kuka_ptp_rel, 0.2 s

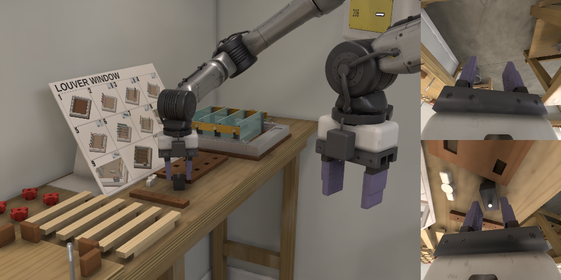R joints 51 26 -81 86 56 -78 -30, 492 -112 41, 0 0 -100, -100 0 0, 37. L joints 11 93 -45 138 65 -66 87, 266 400 195, 0 1 -100, -57 82 1, 52. Torso joints 575. Base. Camera 527 1003 453, -10 -95 -28, -99 10 0

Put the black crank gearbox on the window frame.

R: PTP_REL {A1 -0.30, A2 -0.31, A3 -0.10, A4 -0.81, A5 -0.24, A6 0.52, A7 -0.30}
